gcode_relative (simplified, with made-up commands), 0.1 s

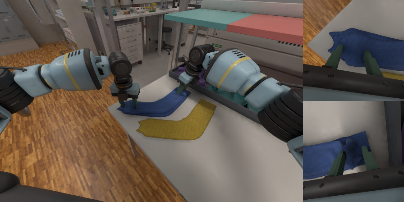R 699 -83 826, 13 16 -98, 78 -62 0, 40. L 553 170 820, 0 0 -100, 1 -100 0, 50. Base. Head 9 46. Camera 225 12 1207, 69 10 -72, 15 -99 0

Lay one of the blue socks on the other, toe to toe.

T1 G91 G1 X-1.2 Y0.9 Z5.6 A-0.2 B0.0 C0.0 S37.5
